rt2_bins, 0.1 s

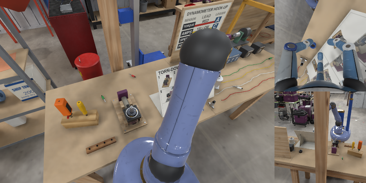R 266 -324 112, -1 2 -100, 100 3 -1, 46, tips 0 -31 147, 27 15 146, -27 16 146. Base. Camera 11 120 733, 59 -25 -77, -39 -92 0

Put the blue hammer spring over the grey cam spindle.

0 127 115 119 128 129 124 172 128 128 128 128 128 128 128 128 128 128 128 128
